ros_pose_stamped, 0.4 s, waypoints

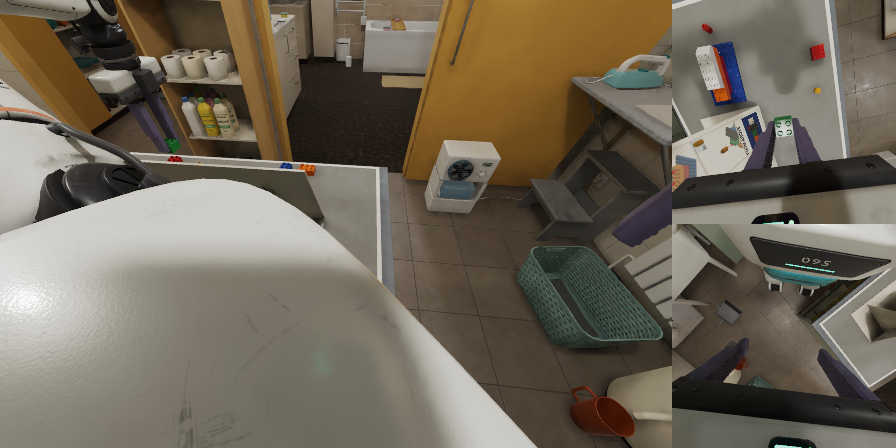R 303 -31 392, 0 1 -100, 1 100 1, 128. L 97 751 168, 1 -1 -100, 73 69 0, 30. Base. Head 54 49. Camera 115 64 490, 38 54 -75, 81 -58 0
right_pose: {position: {x: 0.3035, y: -0.0314, z: 0.3918}, orientation: {x: -0.003, y: -1.000, z: -0.003, w: 0.000}}
right_gripper: {position: 0.1280}
left_pose: {position: {x: 0.0973, y: 0.7507, z: 0.1676}, orientation: {x: 0.396, y: 0.918, z: -0.002, w: 0.005}}
left_gripper: {position: 0.0304}
base: {forward: 0.0000, left: 0.0000, turn_left: 0.000}
head: {pan: 0.951, tilt: 0.851}

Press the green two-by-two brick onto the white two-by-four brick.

right_pose: {position: {x: 0.3035, y: -0.0314, z: 0.3918}, orientation: {x: -0.003, y: -1.000, z: -0.002, w: 0.000}}
left_pose: {position: {x: 0.0136, y: 0.8055, z: 0.1647}, orientation: {x: 0.396, y: 0.918, z: -0.001, w: 0.001}}
left_gripper: {position: 0.0004}
head: {pan: 0.948, tilt: 0.851}
